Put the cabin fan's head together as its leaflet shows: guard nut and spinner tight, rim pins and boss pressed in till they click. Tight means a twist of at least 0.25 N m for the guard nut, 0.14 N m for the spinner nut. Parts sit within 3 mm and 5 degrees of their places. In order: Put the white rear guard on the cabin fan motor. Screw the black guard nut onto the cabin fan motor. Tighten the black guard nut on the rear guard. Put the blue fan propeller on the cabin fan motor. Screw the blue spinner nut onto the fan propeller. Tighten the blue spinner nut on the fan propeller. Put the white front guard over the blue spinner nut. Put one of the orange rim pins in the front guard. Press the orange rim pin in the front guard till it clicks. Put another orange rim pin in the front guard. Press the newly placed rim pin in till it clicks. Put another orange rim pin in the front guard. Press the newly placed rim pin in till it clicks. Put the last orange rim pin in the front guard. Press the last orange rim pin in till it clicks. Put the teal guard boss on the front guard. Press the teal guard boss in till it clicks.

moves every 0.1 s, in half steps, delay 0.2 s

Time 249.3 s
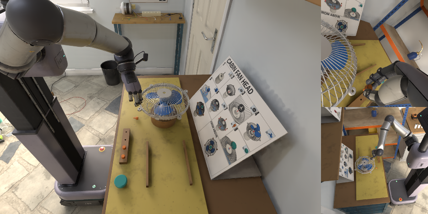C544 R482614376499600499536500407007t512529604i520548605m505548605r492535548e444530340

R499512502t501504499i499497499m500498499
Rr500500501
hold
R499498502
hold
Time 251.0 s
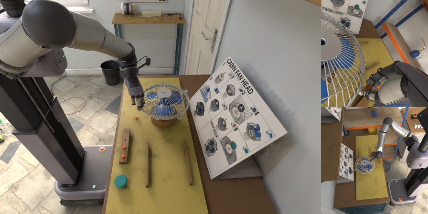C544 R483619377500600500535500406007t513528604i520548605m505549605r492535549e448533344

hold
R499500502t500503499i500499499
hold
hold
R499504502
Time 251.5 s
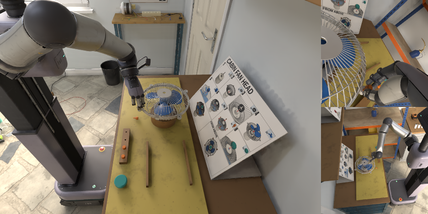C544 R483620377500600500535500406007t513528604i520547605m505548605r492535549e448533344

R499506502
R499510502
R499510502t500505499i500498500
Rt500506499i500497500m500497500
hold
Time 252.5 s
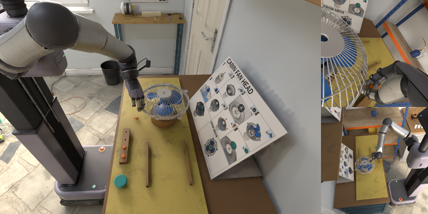C544 R483622377500600500535500406005t513530604i520546605m505547605r492535548e449534345

R499498502t500500499i500501500m500501500
R499494502t500499500i500502500m500502500
R501490503t500498499i500504499m500503499
R501484503t500497500i500504500m500504500
R499478502t500492500i500509500m500509500r500499503
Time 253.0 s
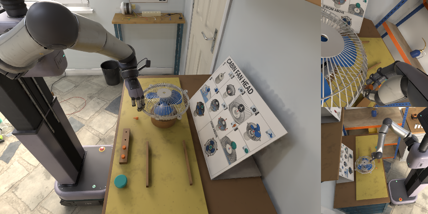C544 R483621377500600500535500406009t513527605i520548605m505550606r492535548e449534344

R499480494t500494500m500507500r500499505
R501484488t500496500
R504490483r500499504
R504496483
R505498486r500500502
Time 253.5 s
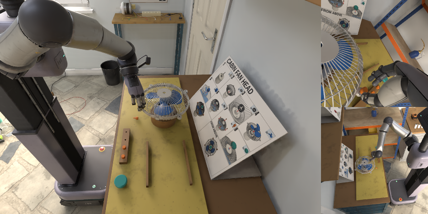C544 R483618376500600500535500406024t513521604i520557605m505558605r492534553e447532343

R502498489r500500501
R502498494
hold
hold
hold
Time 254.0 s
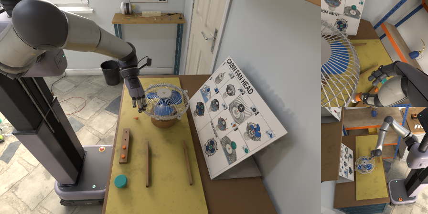C544 R484617373500600500535500406025t513521604i520557605m505558605r492534555e445532341

R497502501
R497506501
R497508501
R499510502
R499512502
R499514502t500501500
R500516500
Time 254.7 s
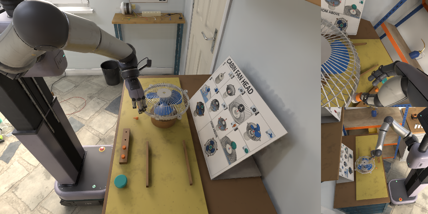C544 R484618373500600500535500406025t513520604i520557605m505558605r492534555e446533341

R500518500
hold
hold
hold
hold
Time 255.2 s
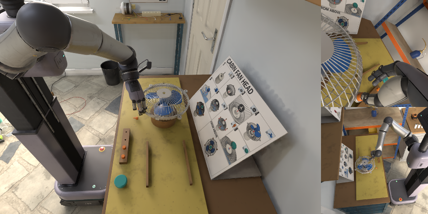C544 R484621373500600500535500406024t512521604i520557605m505558605r492534555e447534341

R499504502t500497500i500502500m500501500
R499500502t500496500
R499486502t500496501
R498470503499502497500t500496501
R493454510499506490500e484482494
R482450519500512483500t500501500e487480501
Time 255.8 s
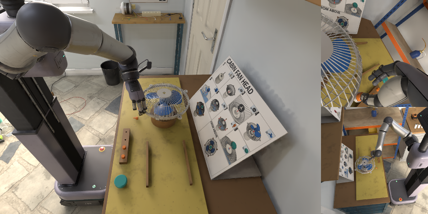C544 R484620373500600500535500406028t513519604i520559605m505559605r492534555e446534341

R474458528498518474500
R468468536500522468500
R465480541501524462500
R462492542502524461500
R462514542504526459500
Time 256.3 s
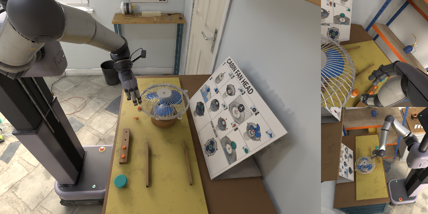C544 R480611379519598499522495402028t513519605i520559605m505559605r492534555e444528344

R462542542504524462500
R467578538506522466500
R470606533508518470500
R477616528508516474500
R479612524506514477500
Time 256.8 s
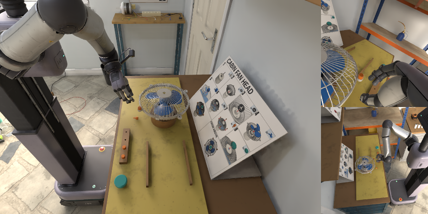C544 R473619386544590497504494400028t513519605i520559605m505559605r492534555e451530356

R481594521505510482500
R484578516505508486500
R489556509504504491500
R492538504
R496520502
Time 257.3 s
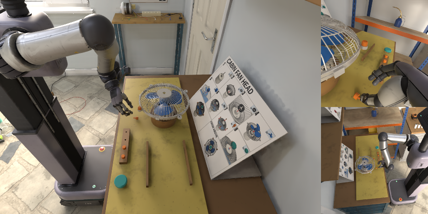C544 R470640390556583496495499400028t513519605i520559605m505559605r492534555e460548372

hold
hold
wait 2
Rt500497500i500505501m500497498
Rt500488501i498514502m499486489
Rt500478500i497523500m499480475
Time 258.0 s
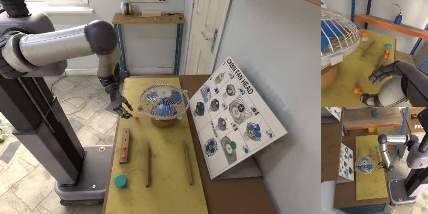C544 R470644391557582497495500400028t513519605i520559605m505559605r492534555e461553375

Rt500474499i494524498m501481463
Rt500480498i495517497
Ri496508498
Ri498502499m500499495
Rm500501496
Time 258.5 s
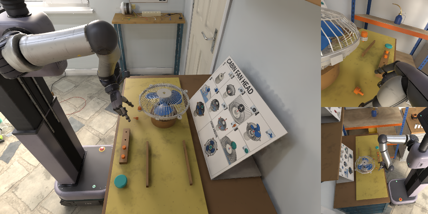C544 R470644391557582497495500400058t513491604i514588604m505536567r492534555e461553375

R500500500500502500500t500508501i499496501
R502502501500504500500t500517501i499488501
R504506501500506500500i500484501
R506508502500506500500t500513500i500487500
R507510500500508500500t500513500i500488500
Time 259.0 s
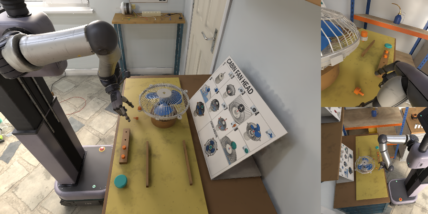C544 R470644391557582496493500400046t513500605i512581605m505537562r492534555e461553375

R509512501500510500500t500513500i500487500
R511516502500512500500t500507500i500489500
R512516501501510498500t500503500i500495500
R512516501501508498500t500502500i500497500
R510516499t500499500i500499500
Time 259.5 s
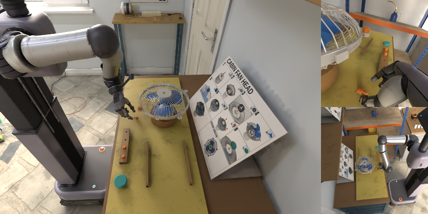C544 R472647391557582492486500401020t513516604i513562605m505537562r492534555e462555375

R512516501t501506499i501492499
R509514501t500502500i500499500
R509512501t501509499i501492499m500500499r500500499
R507510500t499499500i499503500m500500501r500500501
R504508501r500500501
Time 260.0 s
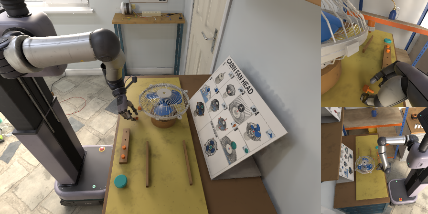C544 R475651390557582491483500401015t513520604i513557605m505537562r492534555e462559375

Rm500500501r500500501
hold
R500500500
hold
Rt500498501i500501501
Rt500503501i500498501
Ri500496500
Rt500505500i500494500
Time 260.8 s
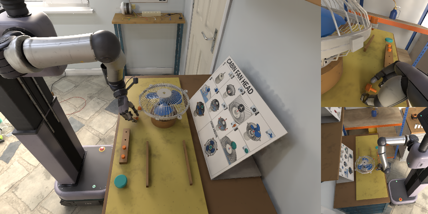C544 R476652390557582491484500401016t513520604i513559605m505537563r492534556e462560376

Rt499506500i500493500
Rt499506500
Rt499506500i500494500
Rt500506500i501493500
Rt499506499i501493499
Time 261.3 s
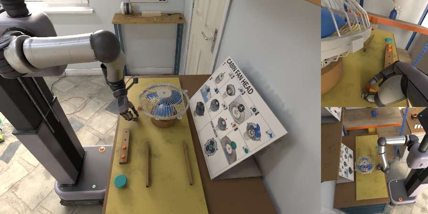C544 R476652390557582491484500401007t513525605i513553606m505537563r492534556e462560376

Rt500504499i501495499
Rt500508497i501492497m500500498r500500498
R499500502t500512495i502488495m500500497
R494494501t500513495i502487495r500500497
R489486502t500511496i502489496m500500497
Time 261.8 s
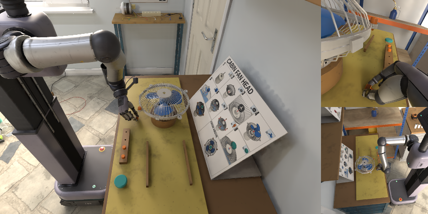C544 R476652390557582491484500401003t513528605i513550606m505537562r492534556e462560376

R484474506501506503500t500507498i501493498m500500497r500500498
R482468512502512504500t501506499i501494499r500500498
R483468522504524508500i501494498m500500497r500500498
R488474533505536511500
R489480541507546512500r500501499
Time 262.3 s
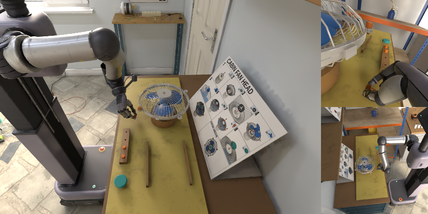C544 R473649391556582490481501402003t513528604i513550606m505537558r492534552e462557375

R491484545507550512500
R490486547505552511500
R492488548503554509500
R492492548502554508500
R493496546501554506500
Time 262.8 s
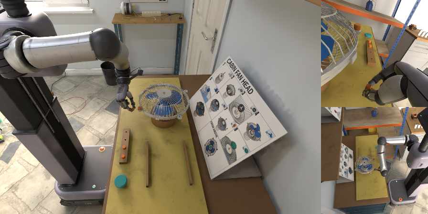C544 R471644399543587477450502413003t513528605i513549606m505537556r492535550e462559376

R491498545499554504500
R490500547496556502500
R490506547494556501500
R490512547493554500500
R490516547489554498500
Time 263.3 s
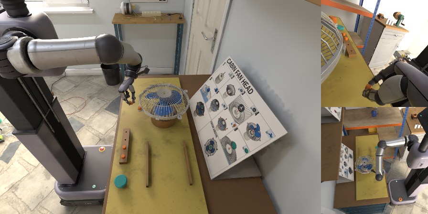C544 R468644408526589462419499441003t513528605i513549606m505537556r492535550e462565382

R491520545488552497500
R493520543489548495500
R493520536489542495500
R494522527492532494500
R495526518493522496500
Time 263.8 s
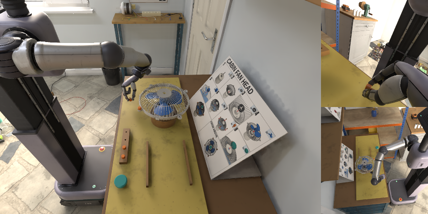C544 R466647419508585447402498482003t513527605i513549606m505537556r492535550e459576392

R498524511495512497500
R498518506
R499510502
hold
Rt501507498
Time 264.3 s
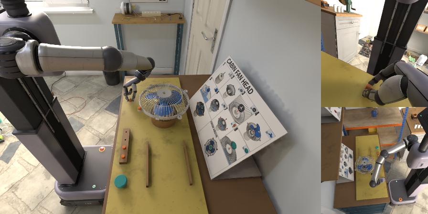C544 R465652422502582443400499495003t513527605i513549606m505537556r492535550e457581395

Rt501509497i501493498r500500499
Rt500510497i501492498m500500499r500501498
R500500500t500511497i501491497m500501498
Rr500501498
Rm500501498
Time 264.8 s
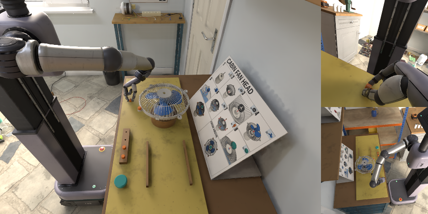C544 R465652422503582443400500495003t514528605i513549606m505537556r492535550e457581396

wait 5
Rt500509497r500500499
Rt500505499i501495499
R498500499t500499500i500501500r500500501
Rt500498500i500502500r500500501
Rt500497500i499503500
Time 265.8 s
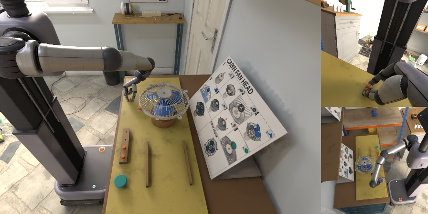C544 R465652422502582443400500495004t514528605i513550606m506538553r492536547e457581396

Rt500496500i499504500
Rt499492500i499510500m500499502r500499502
Rt499491499i500511499m500500503r500499504
R497500501t498492499i500511499m500499506r500499505
Rt498494499i500507499r500499505
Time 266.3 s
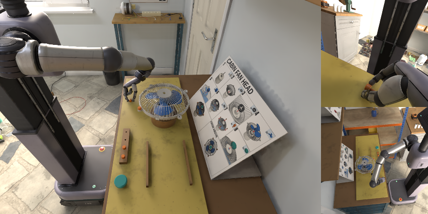C544 R465652422503582443400500495009t514524605i513553605m506538553r492536548e457581395

Ri500500501m500500505
Ri500497501m500499504r500499502
Rt498499500r500500501
R500490507t499501501i500497500r500500501
R499474519t500504500i500496499
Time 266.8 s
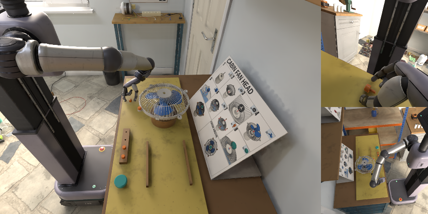C544 R465652422503582443400500495021t513516604i513563605m506537561r492534555e457581395

R498460528t501509499i501492498m500500498r500500498
R498452532t501511498i501491498m500500497
R498462525t500498501i499502501m500501500r500500501
R497478515t500496501r500500502
Ri499506501m500500502
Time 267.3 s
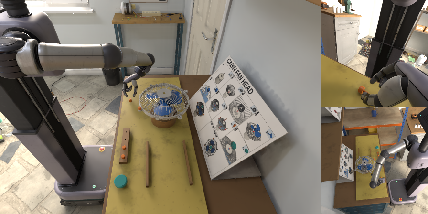C544 R465647426503582443400500495010t513523603i514554604m506536561r492534554e457578397

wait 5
R498500499
hold
hold
hold
R498482499502498501500
R499468497506492506500
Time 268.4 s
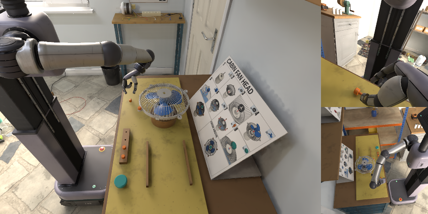C544 R465644427503582443400500495016t513519604i513559605m506536562r492534556e456577398

R499466494513478513500
R498476492520462523500
R500486486529444532500
R500494483534430535500
R498496482539420536500e510472478
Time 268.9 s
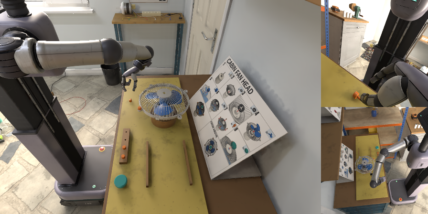C544 R465639427503587450403491479016t513519604i513559605m506536562r492534556e458574396

R499496480541416532500e511456473
R499496480540412527500e511446469
R500496478540410522500e508438462
R499498480540408515500e507438454
R499498480542408509500
